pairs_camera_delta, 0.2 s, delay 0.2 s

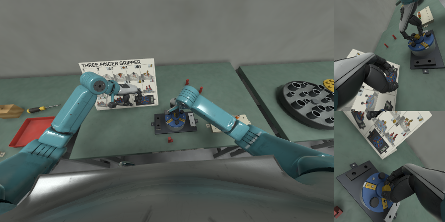R 50 16 624, 7 69 72, -25 -69 68, 16, tips 15 30 124, 24 61 125, 6 62 125. L -173 -50 595, 0 53 85, -71 60 -37, 30, tips 15 -24 124, 24 -70 125, 6 -69 125. Base. Camera 650, 0 -53 -85

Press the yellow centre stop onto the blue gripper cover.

R: position x=-2 y=-4 z=+5 grip=-15 thumb thumb_x=+1 thumb_y=+11 thumb_z=-3 index index_x=-1 index_y=-5 index_z=-2 middle middle_x=+0 middle_y=-6 middle_z=-2 | L: thumb thumb_x=+0 thumb_y=+0 thumb_z=+0 index index_x=+0 index_y=+0 index_z=+0 middle middle_x=+0 middle_y=-1 middle_z=+0
